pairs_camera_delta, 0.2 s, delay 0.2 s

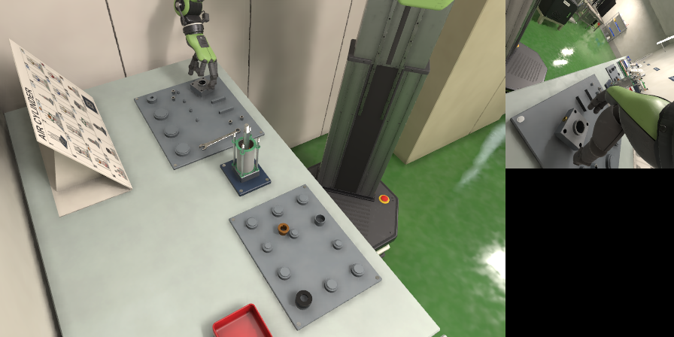R -169 -292 1310, -28 78 56, 70 57 -44, 83, tips 15 -2 124, 24 96 126, 7 96 126, -10 40 66. Base. Camera 881, 3 -64 -77

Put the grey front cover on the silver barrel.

position x=-2 y=+21 z=+26 rotation rx=+0.0 ry=+0.0 rz=-0.1 grip=-1 thumb thumb_x=+0 thumb_y=+0 thumb_z=+0 index index_x=+0 index_y=-1 index_z=+0 middle middle_x=+0 middle_y=+0 middle_z=+0 ring ring_x=+0 ring_y=+0 ring_z=+0 | base forward=+0 left=+0 turn_left=+0.0
